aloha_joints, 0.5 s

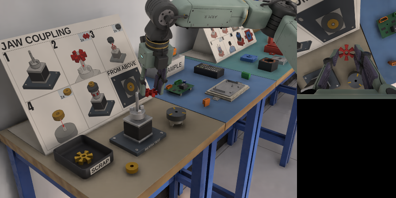R joints 35 103 -78 114 -88 94 85, 682 171 932, 26 -2 -97, -8 -100 0, 40. Torso joints 619. Camera -57 602 1322, 78 -44 -45, -50 -87 -1
[0.612, 1.795, -1.360, 1.995, -1.541, 1.644, 1.482, 0.34, 0.619]

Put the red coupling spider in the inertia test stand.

[0.572, 1.895, -1.175, 1.902, -1.382, 1.757, 1.303, 0.25, 0.618]
